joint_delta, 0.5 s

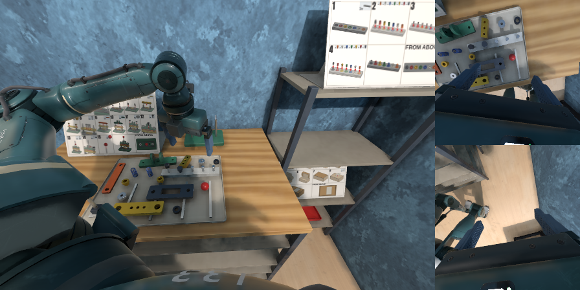R joints 70 94 -64 130 92 -87 5, 332 -371 980, 13 3 -99, 51 -86 4, 110. L joints 95 75 -76 129 94 -99 64, 365 301 1036, 17 3 -99, 17 -99 0, 110. Torso joints 380. Base. Head 32 38. Camera 103 46 1320, 67 42 -62, 53 -85 0

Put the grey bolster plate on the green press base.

R522520491516547422547500 L520499485498506500500500 T497 B500500500
